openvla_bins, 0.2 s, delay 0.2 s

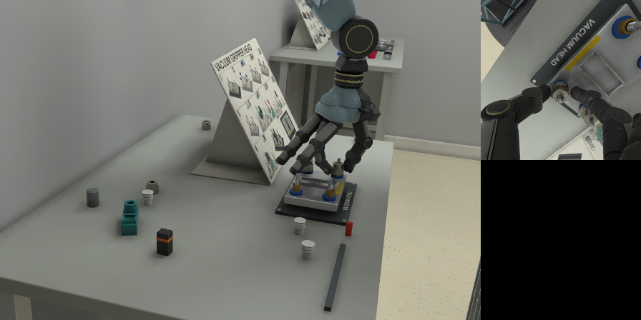R 215 8 1200, -5 94 35, -92 10 -39, 29, tips 0 -27 176, 30 124 157, 0 25 178, -30 125 157. Base. Camera 488, 5 -93 -35

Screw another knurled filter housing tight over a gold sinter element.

127 128 128 127 143 134 33 128 130 128 128 128 128 128 126 128 128 128 128 128 128 128
